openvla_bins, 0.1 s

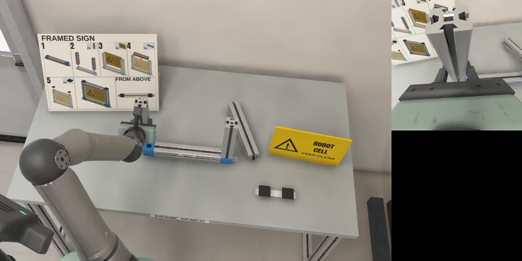R -175 -29 1528, 7 -36 93, 99 10 -3, 40. Camera 1475, 2 -54 -84

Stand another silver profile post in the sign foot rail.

131 131 132 128 128 128 69
